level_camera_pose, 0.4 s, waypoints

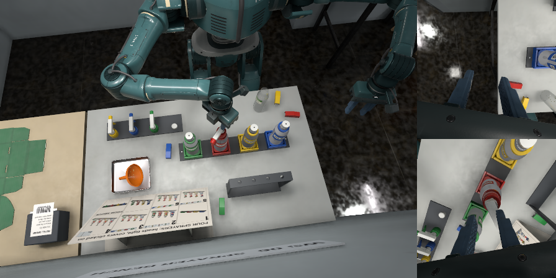R 26 768 339, 0 100 0, 73 0 -68, 31. L 498 767 380, -2 99 -14, -99 0 13, 40. Base. Camera 1021, -1 94 34, 100 1 0
R506692335500600500573500432031 L624692345498599486401500513040 B500500500

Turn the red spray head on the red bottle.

R509693333500600501584500446032
